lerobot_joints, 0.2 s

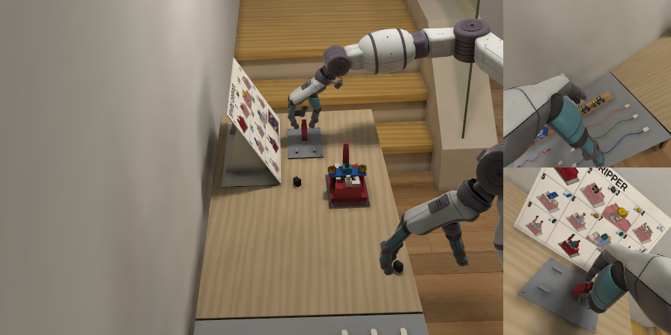R joints 145 74 -114 82 90 -48 9, 811 -629 67, 0 0 -100, 100 0 0, 18, tips 21 31 153, 23 84 155, 8 54 93. L joints 97 64 -11 117 74 -113 32, 614 432 350, 0 0 -100, -100 0 0, 119, tips 21 14 152, 30 -130 154, 6 -130 154. Torso joints 285. Base. Camera 872 1468 1257, 5 -84 -54, -100 -2 -7
{"right_j1.pos": 144.7, "right_j2.pos": 74.4, "right_j3.pos": -114.5, "right_j4.pos": 82.4, "right_j5.pos": 90.1, "right_j6.pos": -47.9, "right_j7.pos": 9.2, "right_grip.pos": 15, "right_thumb_x.pos": 21.3, "right_thumb_y.pos": 31.2, "right_thumb_z.pos": 153.0, "right_index_x.pos": 22.8, "right_index_y.pos": 84.2, "right_index_z.pos": 154.9, "right_middle_x.pos": 8.4, "right_middle_y.pos": 54.0, "right_middle_z.pos": 92.9, "left_j1.pos": 97.2, "left_j2.pos": 63.8, "left_j3.pos": -11.3, "left_j4.pos": 116.7, "left_j5.pos": 74.2, "left_j6.pos": -113.5, "left_j7.pos": 31.6, "left_grip.pos": 100, "left_thumb_x.pos": 21.4, "left_thumb_y.pos": 13.5, "left_thumb_z.pos": 151.9, "left_index_x.pos": 29.9, "left_index_y.pos": -129.6, "left_index_z.pos": 153.6, "left_middle_x.pos": 5.8, "left_middle_y.pos": -130.1, "left_middle_z.pos": 154.5, "t1.pos": 284.5, "forward.pos": 0.0, "left.pos": 0.0, "turn_left.pos": 0.0}

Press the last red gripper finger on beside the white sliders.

{"right_j1.pos": 144.2, "right_j2.pos": 74.4, "right_j3.pos": -114.4, "right_j4.pos": 82.4, "right_j5.pos": 90.0, "right_j6.pos": -47.3, "right_j7.pos": 9.3, "right_grip.pos": 9, "right_thumb_x.pos": 21.3, "right_thumb_y.pos": 35.8, "right_thumb_z.pos": 153.0, "right_index_x.pos": 23.3, "right_index_y.pos": 78.7, "right_index_z.pos": 154.9, "right_middle_x.pos": 8.3, "right_middle_y.pos": 54.0, "right_middle_z.pos": 93.0, "left_j1.pos": 97.2, "left_j2.pos": 63.8, "left_j3.pos": -11.3, "left_j4.pos": 116.7, "left_j5.pos": 74.2, "left_j6.pos": -113.5, "left_j7.pos": 31.6, "left_grip.pos": 100, "left_thumb_x.pos": 21.4, "left_thumb_y.pos": 13.5, "left_thumb_z.pos": 151.9, "left_index_x.pos": 29.9, "left_index_y.pos": -129.6, "left_index_z.pos": 153.6, "left_middle_x.pos": 5.8, "left_middle_y.pos": -130.1, "left_middle_z.pos": 154.5, "t1.pos": 284.5, "forward.pos": 0.0, "left.pos": 0.0, "turn_left.pos": 0.0}
